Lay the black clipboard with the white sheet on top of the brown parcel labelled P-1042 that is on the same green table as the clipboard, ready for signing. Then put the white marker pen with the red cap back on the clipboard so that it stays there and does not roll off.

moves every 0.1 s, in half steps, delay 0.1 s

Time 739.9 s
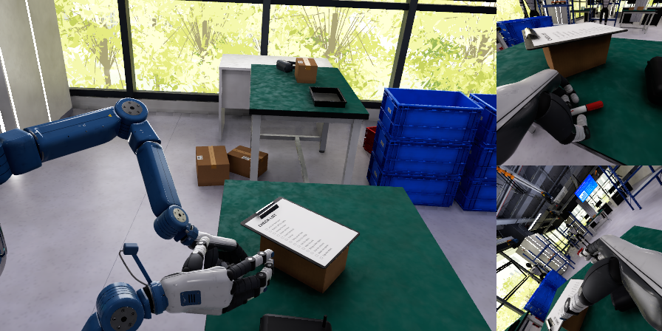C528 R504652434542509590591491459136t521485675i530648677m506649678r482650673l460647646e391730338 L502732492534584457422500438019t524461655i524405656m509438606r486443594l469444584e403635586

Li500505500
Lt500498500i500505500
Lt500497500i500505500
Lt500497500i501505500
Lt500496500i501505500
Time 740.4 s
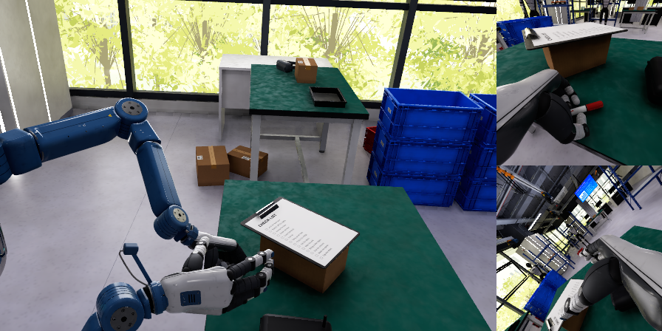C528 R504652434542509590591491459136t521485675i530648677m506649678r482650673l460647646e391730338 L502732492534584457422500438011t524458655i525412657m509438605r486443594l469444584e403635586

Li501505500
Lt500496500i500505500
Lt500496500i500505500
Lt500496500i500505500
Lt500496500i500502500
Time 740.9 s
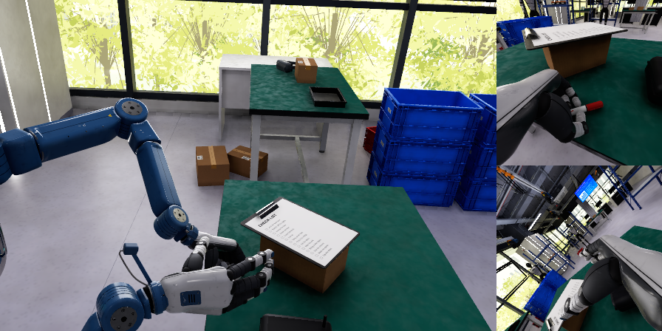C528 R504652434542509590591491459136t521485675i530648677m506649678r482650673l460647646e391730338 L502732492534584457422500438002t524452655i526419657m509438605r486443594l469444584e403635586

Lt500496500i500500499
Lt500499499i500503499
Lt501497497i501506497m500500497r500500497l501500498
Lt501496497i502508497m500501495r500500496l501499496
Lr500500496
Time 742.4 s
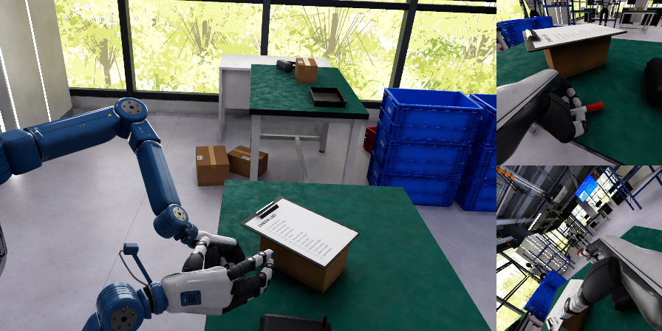C528 R504652435542509590591491459136t521485675i530648677m506649678r482650673l460647646e391730338 L502729493534584457422500438001t524452655i526420657m509438594r486442585l470442576e402633587

L506398500503486501500i500503498m500500501r500499499e505448492
L511386500503484501500t500496498m500500499r500498499e506440489
L513384501503482503500i500504498m500499498r500498498l500500499e511442483
L514388503501482504500t501495498i501505498m500499497r500499497l500499498e510446481
L522396507501482502500i501505497m500499497r500499497l500499497e510448481
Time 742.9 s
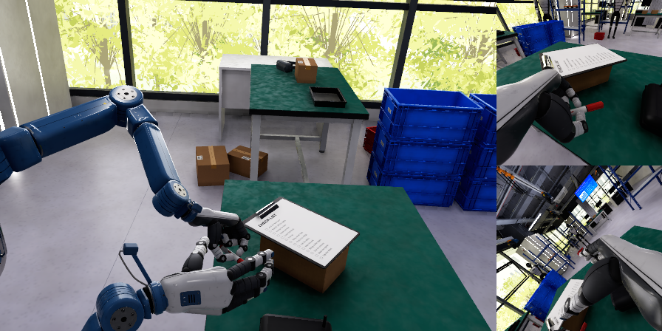C528 R504652434542509590591491459136t521485675i530648677m506649678r482650673l460647646e391729338 L505703494539584463431500428002t524452655i526420657m509437593r486441583l469442576e402620585

L531408514503484501500t501494497i501506497m500499497r500499497
L544426520503484501500r499498498
L554440524503482501500
L565456531502480499500m500500499l500500499
L576470535501482497500
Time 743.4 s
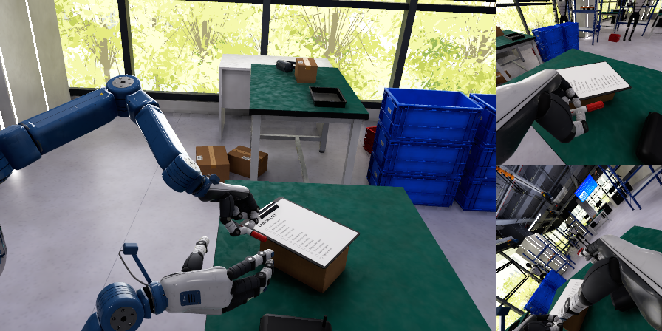C528 R504652434542509590591491459136t521485675i530648677m506649678r482650673l460647646e391730338 L514685499543585469441500419002t525452655i526420657m509436590r485439580l469441573e404613582

L587484542501482497500t500495498i501505498r500500499e537496462
L592494546501482497500t500494497i501505497
L596500549501482497500i501506497
L595504547500482496500
L587512544500484496500
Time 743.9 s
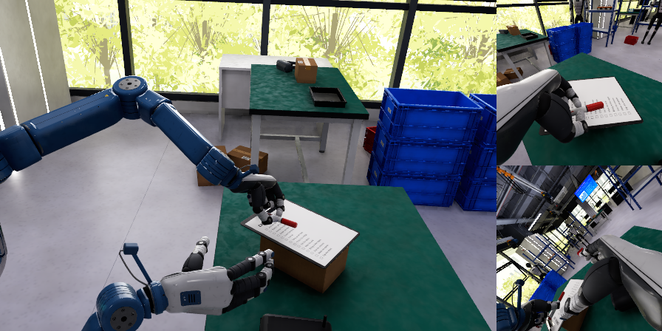C528 R504652434542509590591491459136t521485675i530648677m506649678r482650673l460647646e391730338 L537682510547585475454499411002t524452655i526420657m509436589r485439579l468441572e412612573

L572526537500486496500
L556540530
L540544521e529526470
L522530513
hold
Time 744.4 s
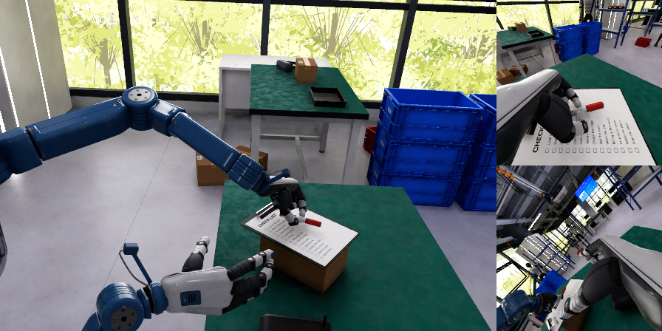C528 R504652434542509590591491459136t521485675i530648677m506649678r482650673l460647646e391730338 L556691520549584479462499407002t524452655i526420657m509436589r485439579l468441572e421618564

hold
Lt501496498i501504498
Lt500497499i500503499m500501502r500500501l501500501
L499502496m500501504r500501503l501501503
L499506498m500501504
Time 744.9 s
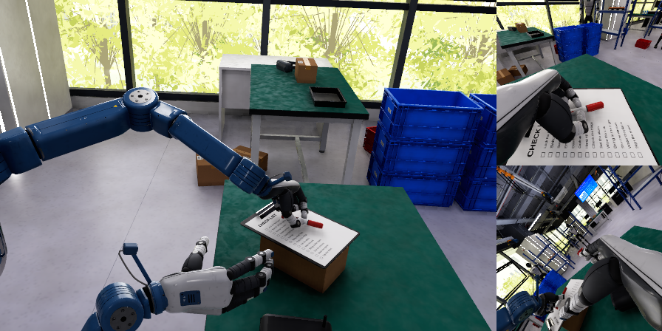C528 R504652434542509590591491459136t521485675i530648677m506649678r482650673l460647646e391730338 L556691520550584480463500407002t525452655i526420657m509436589r486439579l468441572e421618565

L497508499m500500503r500501503l501501503
L497508499
L497508497
L497508497t501497499i501503498m500500502r500501501l501500501
L497506497
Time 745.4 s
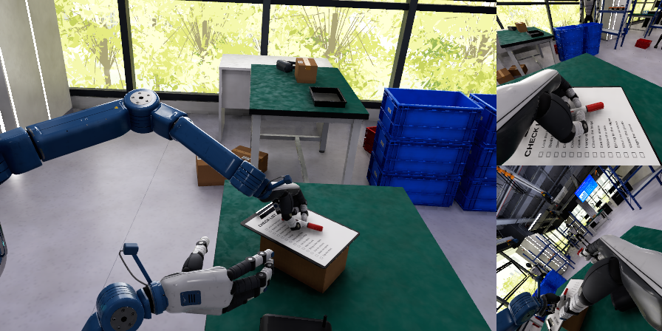C528 R504652434542509590591491459136t521485675i530648677m506649678r482650673l460647646e391730338 L557694520551584480463500407002t524452655i526420657m509437593r486440584l469442576e421619564

L497506499
L497506499
L497508499
L497496499
Lm500500499r500499499l501500499
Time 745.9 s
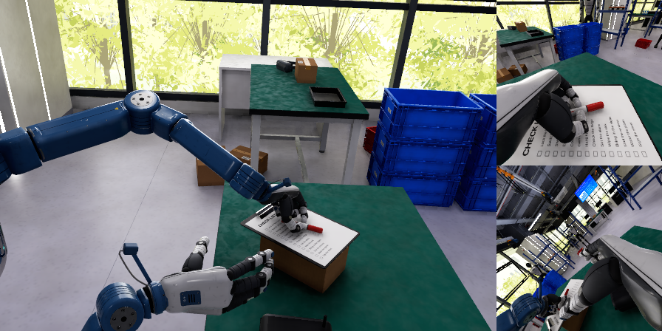C528 R504652434542509590591491459136t521485675i530648677m506649678r482650673l460647646e391730338 L557696520551584480463500407002t525452655i526421657m509437595r486441584l469442576e421620564

hold
Lm500500498
L497496497r500500499
hold
Lt500498499i500502499
Lt500499500i500501500
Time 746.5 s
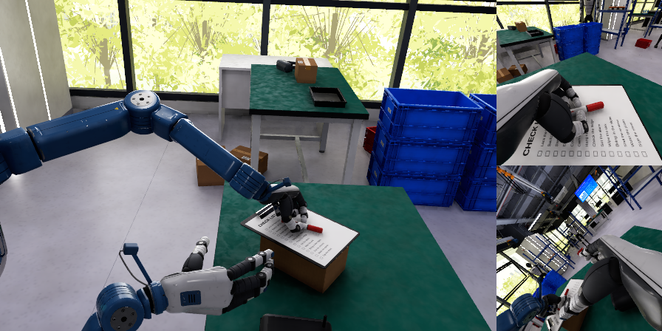C528 R504652434542509590591491459136t521485675i530648677m506649678r482650673l460647646e391730338 L556695520551584480463500407002t525452655i526421657m509437593r486441583l470442575e421620564

Lt500501500i500499500m500500501r500500501
hold
Lt500502500i500498500
hold
Lt500504500i499496500
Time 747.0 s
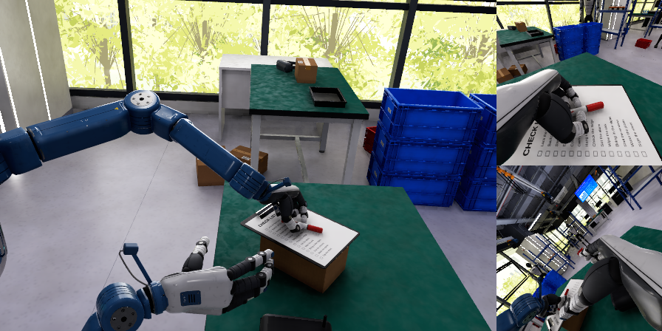C528 R504652434542509590591491459136t521485675i530648677m506649678r482650673l460647646e391730338 L557695520551584480463500407004t525453655i526419657m509437594r486441584l470442576e421620564

Lt500506500i499491500m500501504r500501503l500501502
Lt500506500i499491500m500501507r499500504l500502505
Lt500503500m500500508r499499505l500501505
Lt499500500m500500507r499499504l501501505
Lr500500503l501501503
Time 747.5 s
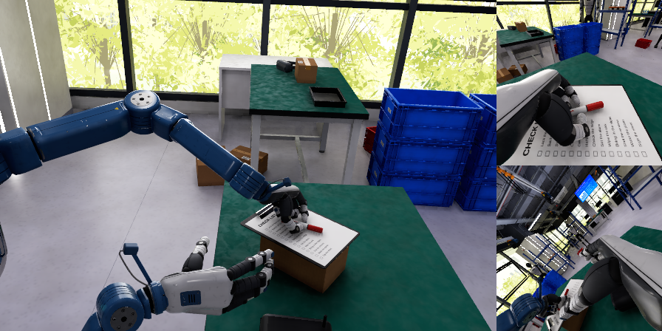C528 R504652434542509590591491459136t521485675i530648677m506649678r482650673l460647646e391730338 L557695520551584480463500407015t525459655i525409657m509438602r485440589l469444581e421620564

Lt500499500r500501502l500500503
Lm499500501r500501502l500500502
L497494499t500501500i499498500r500501502
L497482499t500504500i499495499m500500501l501500501
L497466497t499508500i499492499r500501502
L490448495
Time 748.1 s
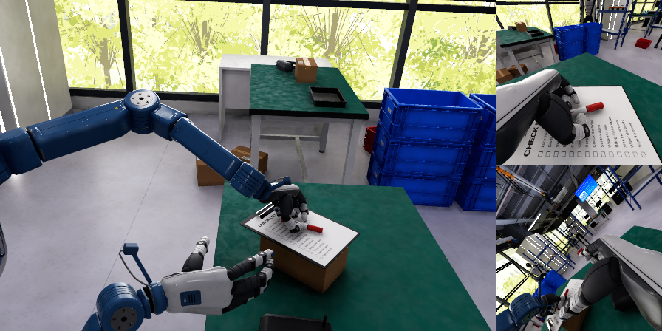C528 R504652434542509590591491459136t521485675i530648677m506649678r482650673l460647646e391730338 L557694520551584480463500407017t524461655i524406657m509438605r486442593l469445584e421620564

L477436496497500499500
L457428495494500496500
L438430496492502495500
L427432494491502493500
L422434493491502493500e451480546
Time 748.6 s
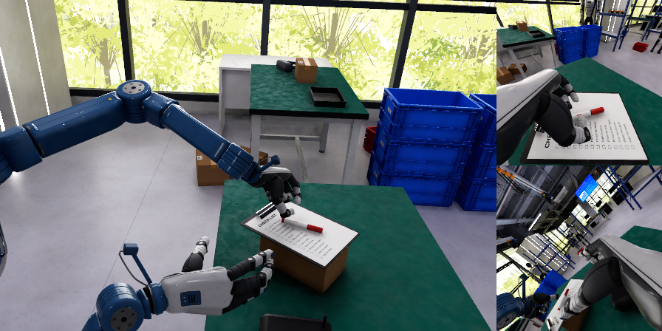C528 R504652434542509590591491459136t521485675i530648677m506649678r482650673l460647646e391730338 L547678519554581476462498407026t523466655i524401656m509438605r486443594l470445585e414614571

L422434491492502495500e449480545
L422436491490504495500e448484543
L420436492490504495500
L426442492490502495500
L455462494
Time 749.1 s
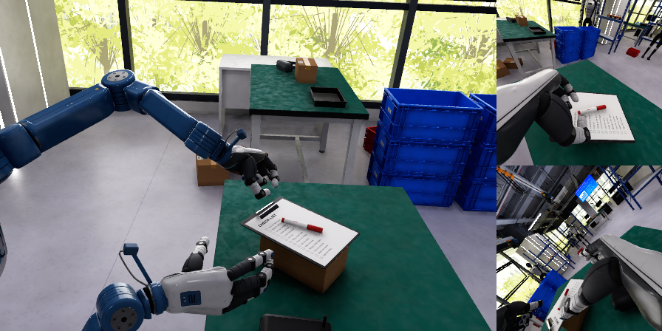C528 R504652434542509590591491459136t521485675i530648677m506649678r482650673l460647646e391730338 L528661517559575469461493408026t523466655i524401656m509438605r486443594l470445585e399609584

L483484496
hold
hold
hold
hold
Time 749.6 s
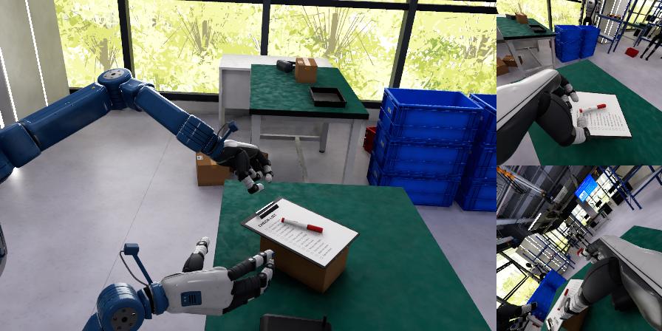C528 R504652434542509590591491459136t521485675i530648677m506649678r482650673l460647646e391730338 L524658517559574468461491409026t523466655i524401656m509438605r486443594l470445585e396609587

L495496498
L495496498
hold
hold
hold
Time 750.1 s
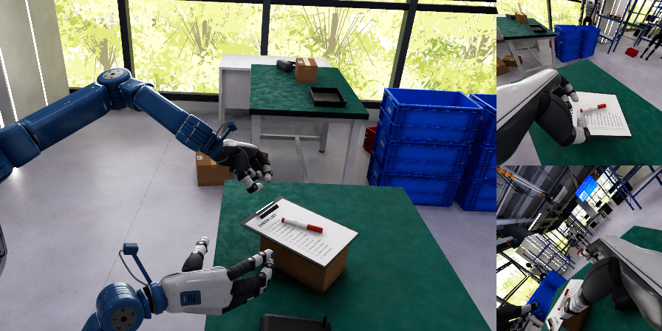C528 R504652434542509590591491459136t521485675i530648677m506649678r482650673l460647646e391730338 L524658517559574468460491409026t523466655i524401656m509438605r486443594l470445585e395609587

hold
hold
hold
hold
hold
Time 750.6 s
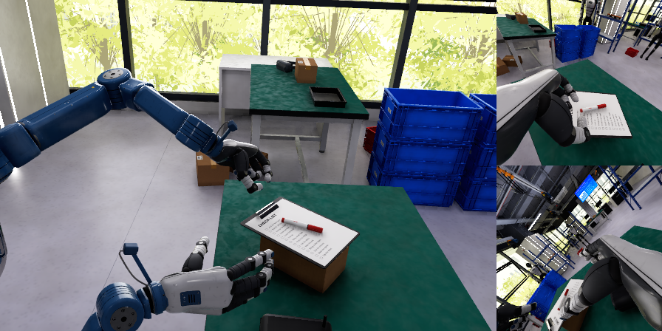C528 R504652434542509590591491459136t521485675i530648677m506649678r482650673l460647646e391730338 L524658517559574468460491409026t523466655i524401656m509438605r486443594l470445585e395609587

done
